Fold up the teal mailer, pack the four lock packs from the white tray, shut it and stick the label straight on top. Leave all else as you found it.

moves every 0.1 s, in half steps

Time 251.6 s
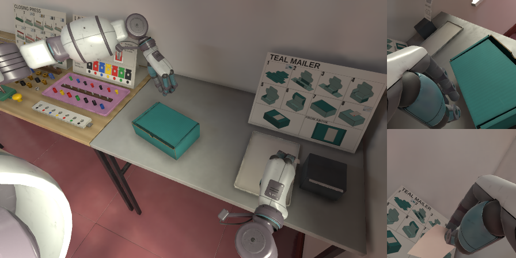C548 R558636343549549572521413545000t521553651i525568654m509556578e500629180 L466645439500600500420500561008t521456653i530428655m506428654e348595411

R392498552e518512525
R392498552e508526534
R392500552e501534541
R392498552e492542547
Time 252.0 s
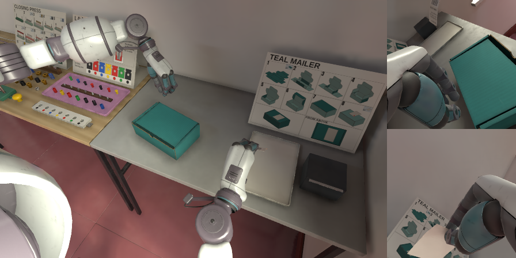C548 R536636353549549572520413545000t521553651i525568654m509556578e502634187 L466645439500600500420500561008t521456653i530428655m506428654e348595411

R392498552e481550552
R392500552t502506498e473556558
R392498554e464558562
R392498554501500502500e455560566
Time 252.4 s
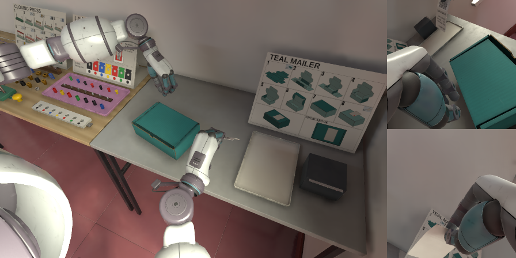C548 R514635364549549572520413545000t521553651i525568654m509556578e496646199 L466645439500600500420500561008t521456653i530428655m506428654e348595411

R396500556e441564574
R398504562498502501500e429566581
R401506567498506501500e416566592
R404508575500510500500
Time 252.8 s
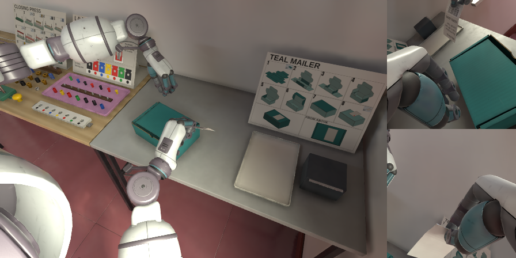C548 R493635376551550570522413545000t521553651i525568654m509556578e481659216 L466645439500600500420500561008t521456653i530428655m506428654e348595411

R410514579500512500500
R415512585500514500500
R417512589501516502500e438532623
R418516588501518502500e486518633
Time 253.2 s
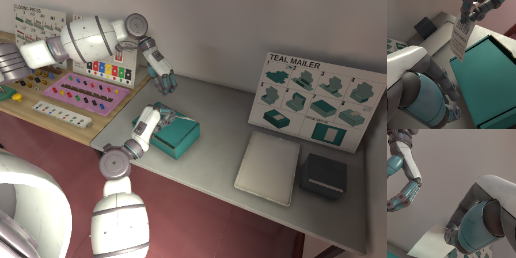C548 R478638391557549565526413543000t521553652i525568654m509556578e463669239 L466645439500600500420500561008t521456653i530428655m506428654e348595411

R432526574500514500500e524506619
R447536554500510500500e534498592
R468546523498506501500e541496550
R484546498e529496511
